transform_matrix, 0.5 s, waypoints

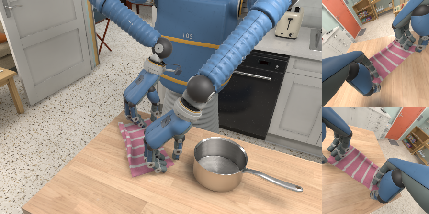R 610 9 31, -15 15 -98, 75 -63 -21, 25, tips 26 49 198, 37 100 199, 7 100 200, -22 101 193. L 773 181 31, -14 15 -98, -55 81 20, 24, tips 27 -50 198, 37 -100 200, 6 -100 200, -22 -101 194. Camera 1427 462 737, -74 -36 -57, -43 90 1
right matrix: 0.645 0.750 -0.146 0.610 0.764 -0.627 0.151 0.009 0.022 -0.209 -0.978 0.031; gripper: 0.025; thumb: 0.026 0.049 0.198; index: 0.037 0.100 0.199; middle: 0.007 0.100 0.200; ring: -0.022 0.101 0.193
left matrix: -0.821 -0.552 -0.145 0.773 -0.570 0.809 0.147 0.181 0.036 0.203 -0.979 0.031; gripper: 0.024; thumb: 0.027 -0.050 0.198; index: 0.037 -0.100 0.200; middle: 0.006 -0.100 0.200; ring: -0.022 -0.101 0.194

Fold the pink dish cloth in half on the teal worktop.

right matrix: 0.645 0.750 -0.146 0.607 0.764 -0.627 0.150 0.012 0.021 -0.208 -0.978 0.031; gripper: 0.026; index: 0.036 0.101 0.200; middle: 0.007 0.101 0.200; ring: -0.022 0.101 0.194
left matrix: -0.821 -0.552 -0.146 0.770 -0.570 0.808 0.147 0.185 0.036 0.204 -0.978 0.031; gripper: 0.025; index: 0.037 -0.101 0.200; middle: 0.007 -0.100 0.200; ring: -0.022 -0.101 0.193
